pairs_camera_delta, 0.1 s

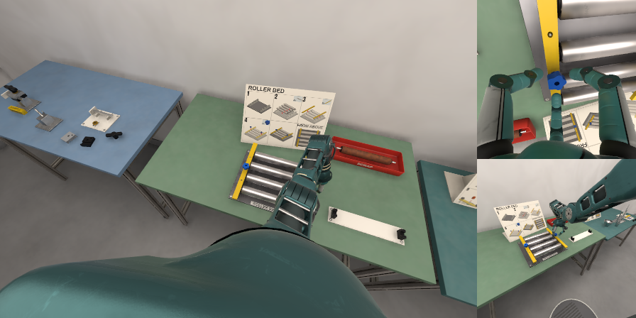R 287 99 863, -13 41 90, -58 -77 26, 48, tips 0 -33 152, 28 16 152, -28 16 152. Base. Camera 861, 0 -56 -83

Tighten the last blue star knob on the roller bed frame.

position x=+0 y=+0 z=+0 rotation rx=+0.1 ry=-16.4 rz=-24.3 grip=+1 thumb thumb_x=+0 thumb_y=-1 thumb_z=+0 index index_x=+0 index_y=+0 index_z=+0 middle middle_x=-1 middle_y=+0 middle_z=+0 | base forward=+0 left=+0 turn_left=+0.0
